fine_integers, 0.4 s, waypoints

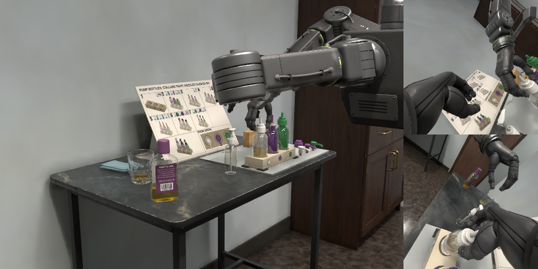R 442 13 144, 0 -2 -100, 33 95 -1, 43, tips 12 11 104, 20 67 105, 5 67 105, -8 34 55, -18 32 49. L 474 139 222, 48 -43 -77, -57 51 -64, 14, tips 13 -26 105, 17 -53 105, 4 -53 106, -11 -53 102, -23 -55 92. Base. Camera -310 1153 397, 65 -73 -20, -75 -66 -1
44213,1287,14371,5179,30942,-233,4324,1229,1120,10417,2018,6699,10513,505,6709,10531,-825,3388,5523,-1800,3241,4924,47387,13899,22237,-11057,24789,-9003,1437,1271,-2574,10488,1745,-5256,10514,358,-5286,10553,-1090,-5258,10175,-2316,-5474,9169,0,0,0

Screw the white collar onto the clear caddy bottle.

44196,1121,14415,-5362,30964,-140,4352,1234,1111,10417,2019,6717,10515,505,6746,10527,-835,3428,5454,-1796,3237,4941,47431,13840,22228,-11057,24793,-9003,1418,1258,-2578,10489,1747,-5250,10514,357,-5317,10494,-1092,-5255,10177,-2326,-5510,9168,-7,-22,-1
